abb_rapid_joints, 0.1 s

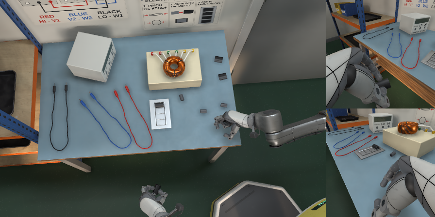R joints 28 38 -61 120 16 -54 86, 526 -4 48, -8 56 -82, 99 13 -1, 16, tips 16 28 122, 18 73 123, 7 47 80, -11 43 71. L joints -13 36 -2 138 20 -71 71, 479 358 108, 31 -45 -84, -83 -56 0, 6, tips 17 -35 123, 18 -66 124, 7 -47 79, -11 -44 71. Torso joints 751. Base. Camera 395 354 1382, 26 -15 -95, -56 -82 -2
T_ROB_R: MoveAbsJ [28.0,38.3,-60.8,120.2,15.6,-53.7,86.1], vmax, fine, tool0;
T_ROB_R: g_MoveTo 16.4;
T_ROB_R: Set_thumb [16.0,27.5,121.5];
T_ROB_R: Set_index [17.6,73.2,122.7];
T_ROB_R: Set_middle [7.0,47.0,79.5];
T_ROB_R: Set_ring [-10.9,43.3,70.9];
T_ROB_L: MoveAbsJ [-13.2,36.1,-1.6,138.4,20.4,-71.1,70.7], vmax, fine, tool0;
T_ROB_L: g_MoveTo 5.7;
T_ROB_L: Set_thumb [17.0,-34.6,122.8];
T_ROB_L: Set_index [18.2,-66.4,124.2];
T_ROB_L: Set_middle [6.9,-46.6,78.8];
T_ROB_L: Set_ring [-10.7,-43.9,70.6];
Set_torso [750.6];
Set_base [0.0,0.0,0.0];

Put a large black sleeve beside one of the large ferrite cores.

T_ROB_R: MoveAbsJ [25.6,32.7,-57.5,117.4,5.1,-63.5,95.5], vmax, fine, tool0;
T_ROB_R: g_MoveTo 13.6;
T_ROB_R: Set_thumb [15.9,30.5,121.5];
T_ROB_R: Set_index [17.6,70.2,122.7];
T_ROB_R: Set_middle [6.0,47.0,79.5];
T_ROB_R: Set_ring [-10.9,43.3,69.9];
T_ROB_L: MoveAbsJ [-8.5,30.7,-8.3,136.8,14.3,-71.8,72.4], vmax, fine, tool0;
T_ROB_L: g_MoveTo 3.8;
T_ROB_L: Set_thumb [17.1,-36.0,121.8];
T_ROB_L: Set_index [18.3,-64.7,123.5];
T_ROB_L: Set_middle [6.9,-46.8,79.1];
T_ROB_L: Set_ring [-10.6,-43.9,70.7];
